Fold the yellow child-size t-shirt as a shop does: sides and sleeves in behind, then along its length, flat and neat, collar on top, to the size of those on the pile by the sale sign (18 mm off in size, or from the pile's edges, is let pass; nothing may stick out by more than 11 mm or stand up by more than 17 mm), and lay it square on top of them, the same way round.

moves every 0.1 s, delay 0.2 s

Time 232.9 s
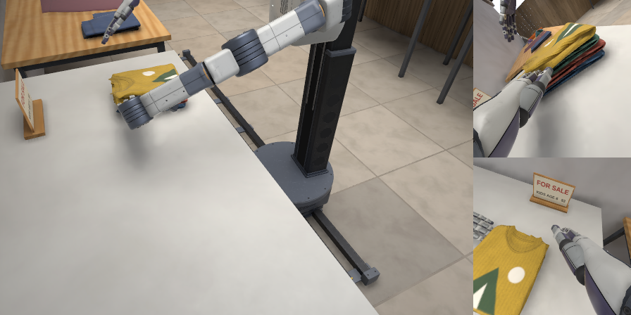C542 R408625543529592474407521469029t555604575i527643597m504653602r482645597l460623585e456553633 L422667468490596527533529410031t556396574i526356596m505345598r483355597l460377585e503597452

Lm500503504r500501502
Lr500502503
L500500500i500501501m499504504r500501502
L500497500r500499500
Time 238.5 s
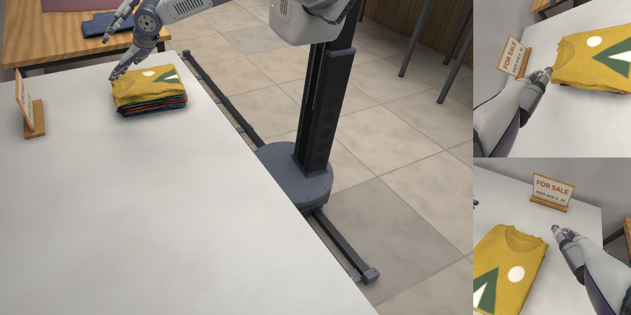C542 R408624543529592474407521469029t555604575i527643597m504653602r482645597l460623585e457553633 L433628469515599492588483456030t556396574i527357597m504347602r483355597l460377585e519546445

R515486515 L527484500
R516485516 L530482500
R517485516 L531482498
R516484516 L530482499
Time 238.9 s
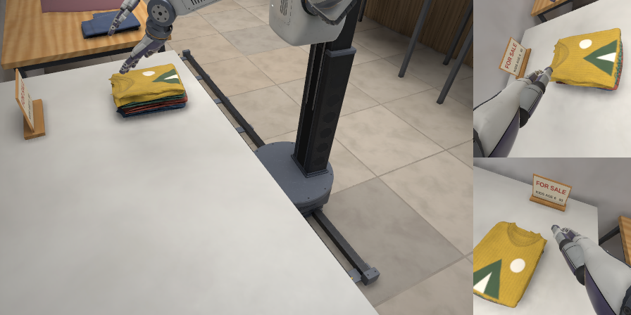C542 R415618550529592474407520469029t555604575i527643597m504653602r482645597l460623585e461552643 L444620469515599492588483456030t556396574i527357597m504347602r483355597l460377585e531539441

R515485515 L528483499
R514487514 L525485500
R511490511 L520488499e521497494
R508493508 L515491499e516500494
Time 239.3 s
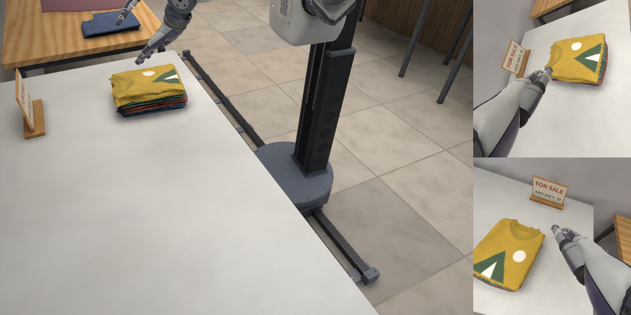C542 R421612556529592474407520469029t555604575i527643597m504653602r482645597l460623585e466550651 L456613468515599492588483456030t556396574i527357597m504347602r483355597l460377585e544534439

R504496504 L508495500e509501496
hold
L500500500
hold
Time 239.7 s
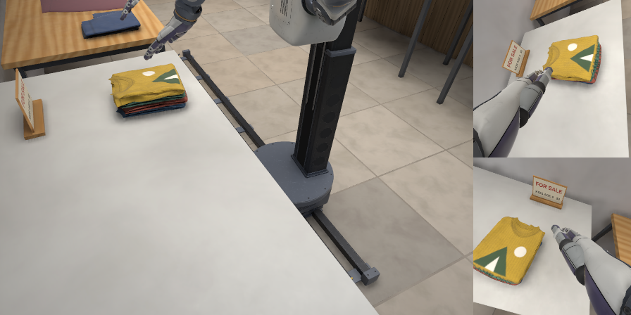C542 R424609558529592474407521469029t555604575i527643597m504653602r482645597l460623585e467550654 L461611468515599492588483456030t556396574i527357597m504347602r483355597l460377585e548534437

hold
hold
hold
hold
